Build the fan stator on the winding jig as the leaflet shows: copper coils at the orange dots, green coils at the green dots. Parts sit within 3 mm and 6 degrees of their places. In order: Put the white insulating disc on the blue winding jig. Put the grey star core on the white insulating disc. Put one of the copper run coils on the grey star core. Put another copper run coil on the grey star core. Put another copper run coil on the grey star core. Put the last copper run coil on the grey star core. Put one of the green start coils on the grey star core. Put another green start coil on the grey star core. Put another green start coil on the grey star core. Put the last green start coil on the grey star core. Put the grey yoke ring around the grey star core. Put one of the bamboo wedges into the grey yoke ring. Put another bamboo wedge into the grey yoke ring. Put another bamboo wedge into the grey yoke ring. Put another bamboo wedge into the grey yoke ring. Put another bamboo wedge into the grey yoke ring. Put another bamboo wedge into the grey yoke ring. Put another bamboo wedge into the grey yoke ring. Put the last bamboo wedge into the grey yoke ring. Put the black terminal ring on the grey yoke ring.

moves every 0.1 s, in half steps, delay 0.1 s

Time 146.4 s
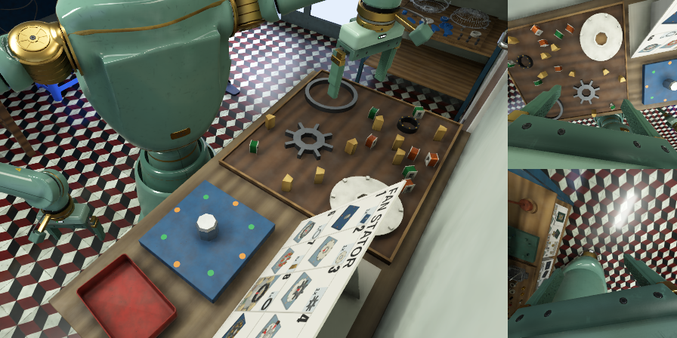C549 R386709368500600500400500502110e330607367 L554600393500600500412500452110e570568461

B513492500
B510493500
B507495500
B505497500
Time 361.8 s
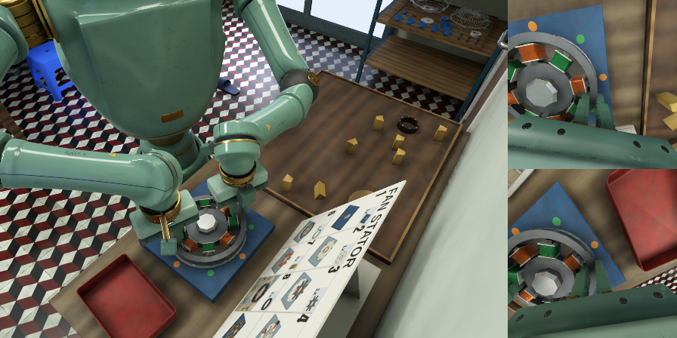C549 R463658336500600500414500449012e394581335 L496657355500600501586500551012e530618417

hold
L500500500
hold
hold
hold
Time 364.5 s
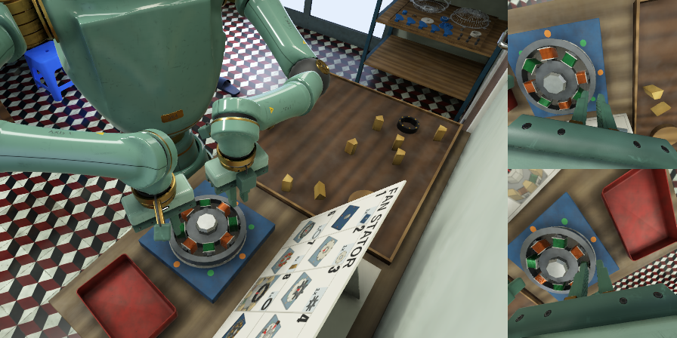C549 R463647336500600500414500449016e393574335 L496646355500600501586500551016e534610414

R480498503500504500500
R462496506498508500500
R445496511498510500500
R427496514500512500500 L500498502500496500500
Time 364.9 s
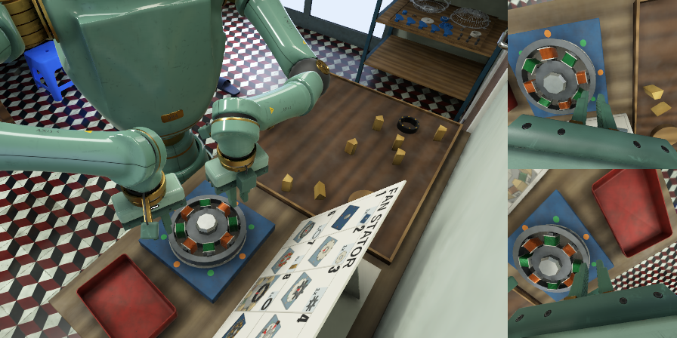C549 R456646337500600499412500453016e385574335 L496646355500600501586500551016e534610414

R415494513500516500500 L504498504500492500504
R403492513500518500500 L506498506500488500500
R397492514500520502504 L508496508500482500500
R391496514502522502500 L511496511500476500500
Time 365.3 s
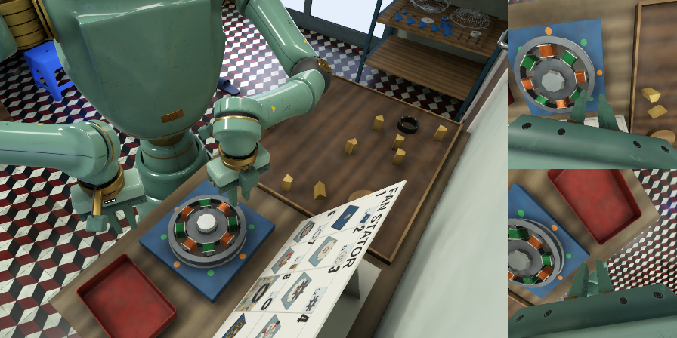C549 R436645339500600499407500464020e365573338 L497645356499600501581500559020e536609414

R389502514500522500503 L515498511500470500500
R395512516500520500500 L517498513500466500500e517498513
R401524520500520502510 L519498517500464498500
R409538523500518502500 L519500517500464498500
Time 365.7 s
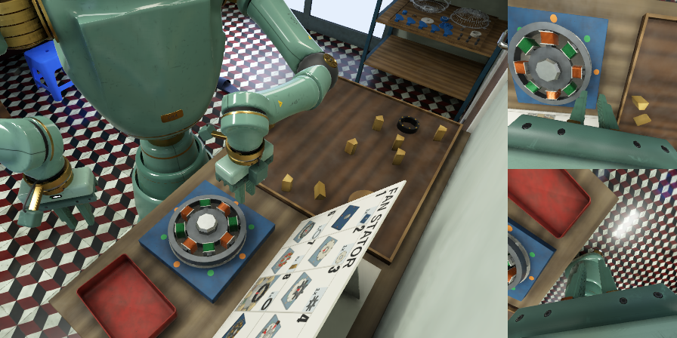C549 R416647342501600499403500477033e348574345 L500645359499600501567500574020e539608416

R414552525500518502514 L517500515500464500505
R426568528500516500500 L515498513500462500500
R438580533500512500516 L517498515500462500500
R450586533500510502500 L519498515500462500500
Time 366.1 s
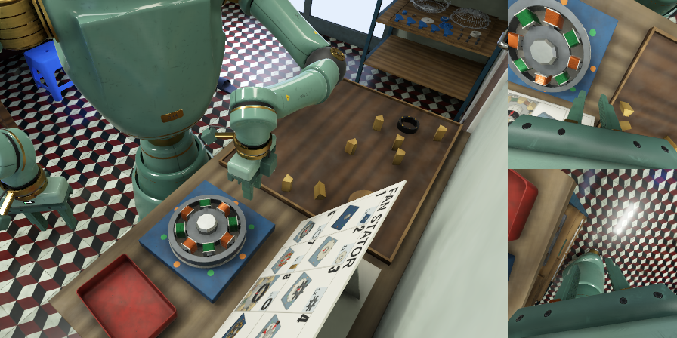C549 R398662348500600499400500490063e331580359 L504645362500600500541500591025e545606420

R460590532500510502516 L521498515502464500500
R468594530500508500500 L519498513502464500500
R474592531500506498513 L517498513500464500500e515496515
R478586527500504500500 L517498515500462500500
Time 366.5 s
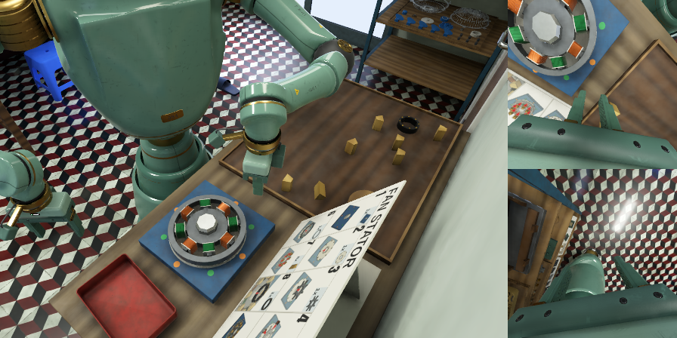C549 R391682354500600499400500496092e331585359 L508645365500600500515500599025e549604423

R483578521500504500510 L519498517500462500505
R483568517500504500500 L519496515500464500500
R483558517500504500506 L519496515500464500500
R485546515 L519496515500462500500
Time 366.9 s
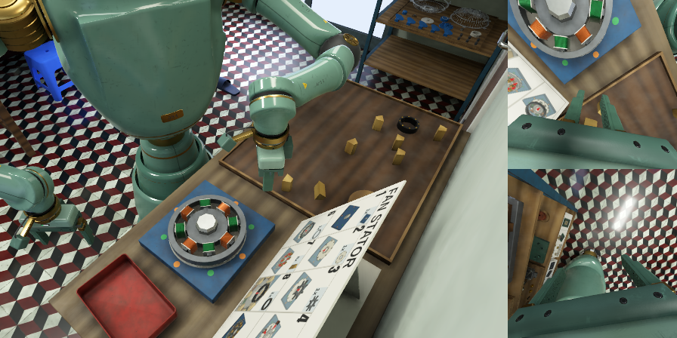C549 R387697358499600499400499499108e335591357 L512644369500600500488500599030e553601427

R491536512498502498500 L519498515500462500500
R494526508 L517500515500464500500
R496518506500502500500e508506492 L519500515502464500500
L519498515502464500500
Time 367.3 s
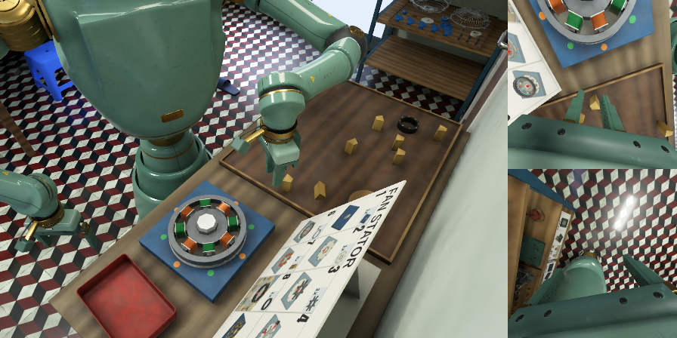C549 R385703360500600499400500501108e336594357 L515644371500600500464500593030e555599430

L521498515500462500504
L517498515500462500500
R500500502 L517498515500464500500e509496517
L515498515500464500500
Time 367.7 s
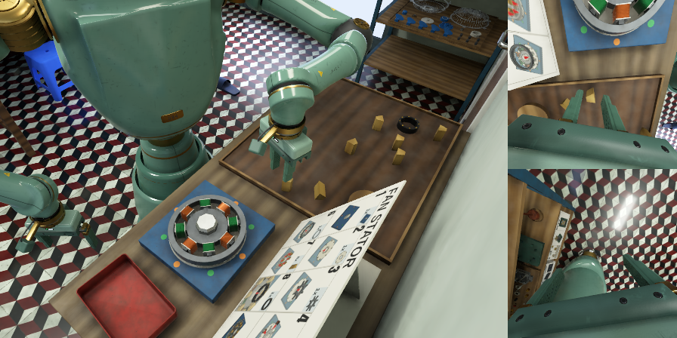C549 R385704360500600499400500501108e337594356 L520644375500600500437500578034e559597434

L515498515500466500500
L515498515500470500500
L513500511500472500500
L512508509500476498500
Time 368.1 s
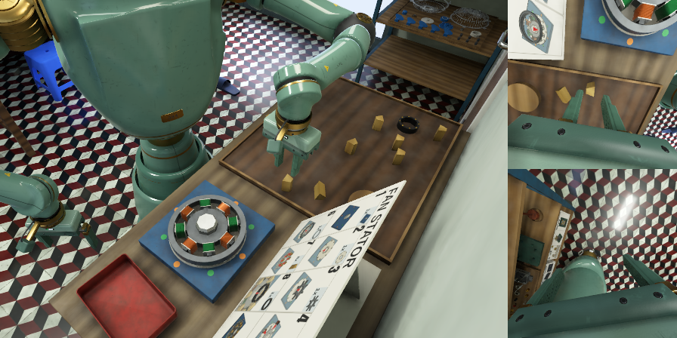C549 R385704360500600499400500501108e337594356 L523644378500600500421500561034e562595438

L510514507500482498500
L506524506500490500500
L504530504
L502528502
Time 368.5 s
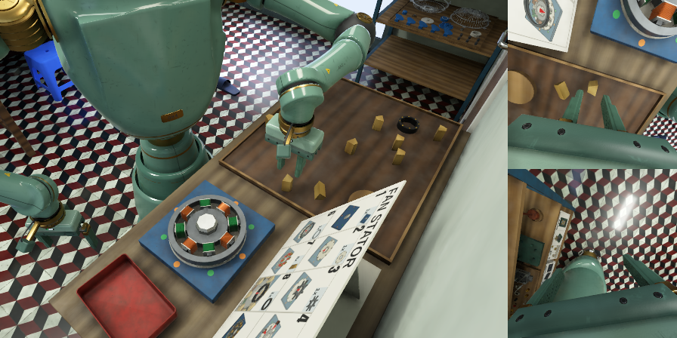C549 R385704360500600499400500501108e337594356 L524648379500600500416500554034e562597440

L502520500500500500500
hold
hold
hold
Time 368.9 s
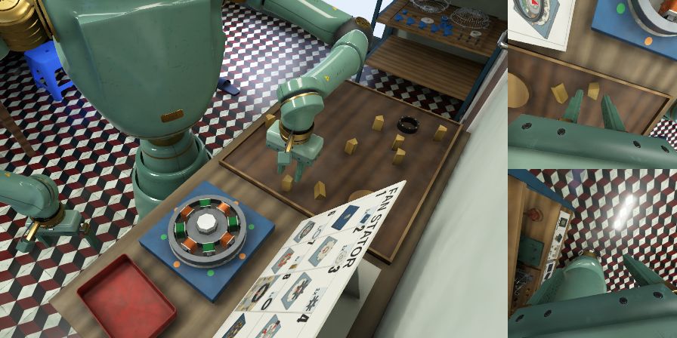C549 R385704360500600499400500501108e337594356 L525652379500600500416500554034e561599440

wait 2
L498502500
L496504500
L496508500
L498510500
L498512502
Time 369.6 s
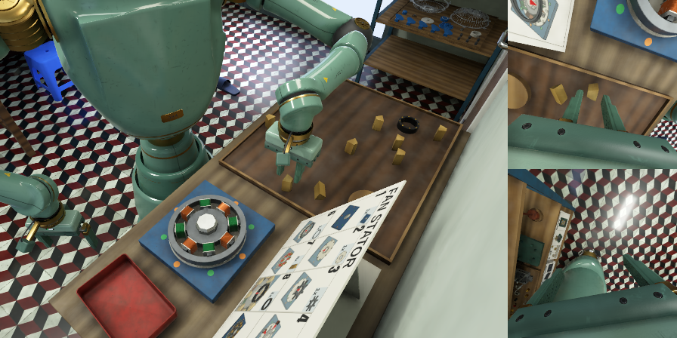C549 R385704360500600499400500501108e337594356 L524652378500600500416500554034e561600440

L498512502
L498512500
L500510500
L500508500
